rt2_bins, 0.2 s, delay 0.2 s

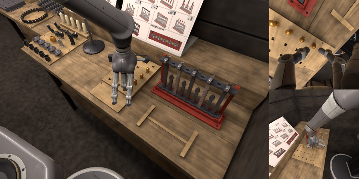R 577 -9 87, -5 -2 -100, -95 -32 5, 29, tips 0 -27 176, 30 124 157, 0 25 178, -30 125 157. Base. Camera 170 -303 668, 52 33 -79, 47 -88 -6

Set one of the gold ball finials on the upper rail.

0 127 128 116 128 127 126 207 128 128 128 128 128 128 128 128 128 128 128 128 128 128 128
